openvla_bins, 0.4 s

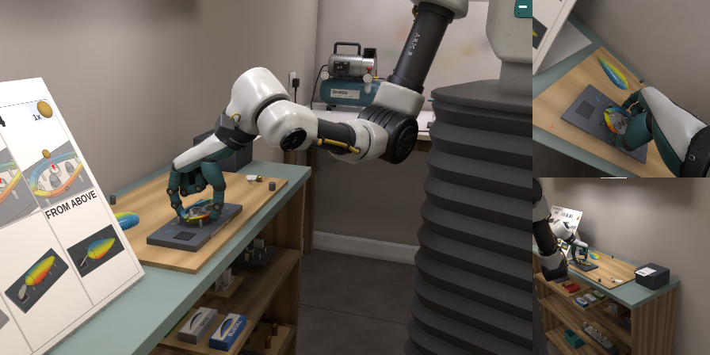R -116 56 900, -1 95 31, -95 -11 28, 29, tips 15 17 124, 15 76 125, 6 45 63, -10 42 56, -22 42 51. Base. Camera 352, 3 -96 -28

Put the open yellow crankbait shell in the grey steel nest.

128 128 128 128 128 128 91 128 116 129 127 140 129 128 128 128 128 128 128 128 128 128 128 128 128
